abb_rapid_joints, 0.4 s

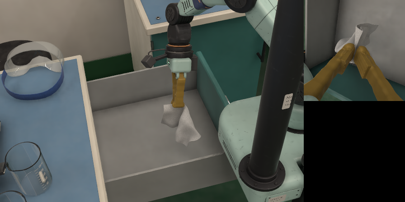R joints -36 38 95 25 65 -63, 231 229 176, -42 17 -89, 90 -6 -43, 2. Torso joints 580. Camera -449 408 889, 70 -11 -71, -23 -97 -7
MoveAbsJ [-36.0,37.9,94.7,24.8,64.5,-62.8], vmax, fine, tool0;
g_MoveTo 2.1;
Set_torso [579.5];

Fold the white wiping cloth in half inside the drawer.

MoveAbsJ [-33.2,34.2,99.0,29.0,58.5,-68.7], vmax, fine, tool0;
g_MoveTo 5.5;
